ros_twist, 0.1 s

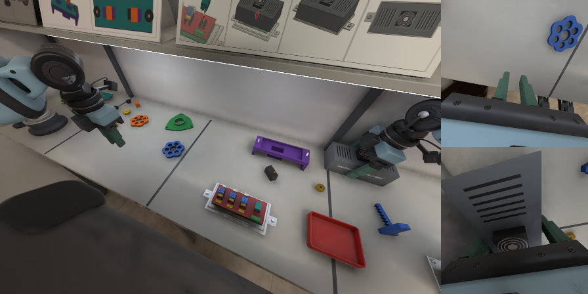R 645 -256 26, 1 23 -97, -100 1 -1, 92. L 378 439 104, 0 1 -100, -2 -100 -1, 22. Base. Head 23 49. Camera 217 30 425, 61 26 -75, 39 -92 0

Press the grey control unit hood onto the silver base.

right_twist: {linear: {x: 0.001, y: 0.004, z: -0.017}, angular: {x: -0.62, y: 0.02, z: -0.02}}
right_gripper: {position: 0.092}
left_twist: {linear: {x: 0.000, y: 0.000, z: 0.000}, angular: {x: 0.00, y: 0.00, z: 0.00}}
left_gripper: {position: 0.022}
cmd_vel: {linear: {x: 0.000, y: 0.000}, angular: {z: 0.00}}
head: {pan: 0.00, tilt: 0.00}
